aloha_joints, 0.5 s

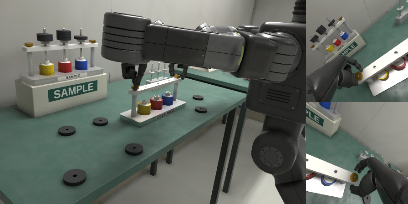R joints 92 40 -90 119 53 -91 91, 466 -132 996, 1 -1 -100, 98 -20 1, 46, tips 15 16 124, 23 77 125, 7 77 125, -10 40 66, -21 39 59. L joints 98 49 -96 121 57 -75 76, 467 162 1000, 0 0 -100, -100 2 0, 6, tips -3 -32 124, 31 -61 126, 7 -45 69, -10 -42 61, -21 -41 55. Torso joints 310. Base. Camera -119 847 1272, 55 -76 -35, -79 -61 9
[1.703, 0.863, -1.673, 2.108, 0.997, -1.315, 1.318, 0.06, -0.003, -0.032, 0.124, 0.031, -0.061, 0.126, 0.007, -0.045, 0.069, -0.010, -0.042, 0.061, -0.021, -0.041, 0.055, 1.605, 0.698, -1.577, 2.082, 0.918, -1.580, 1.582, 0.48, 0.015, 0.016, 0.124, 0.023, 0.077, 0.125, 0.007, 0.077, 0.125, -0.010, 0.040, 0.066, -0.021, 0.039, 0.059, 0.310, 0.000, 0.000, 0.000]

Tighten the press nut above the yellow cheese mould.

[1.703, 0.863, -1.673, 2.108, 0.997, -1.315, 1.318, 0.13, 0.014, -0.029, 0.123, 0.016, -0.063, 0.125, 0.007, -0.045, 0.069, -0.010, -0.042, 0.061, -0.021, -0.041, 0.055, 1.605, 0.698, -1.577, 2.082, 0.918, -1.580, 1.582, 0.47, 0.015, 0.016, 0.124, 0.023, 0.077, 0.126, 0.006, 0.077, 0.125, -0.010, 0.040, 0.066, -0.021, 0.040, 0.059, 0.310, 0.000, 0.000, 0.000]
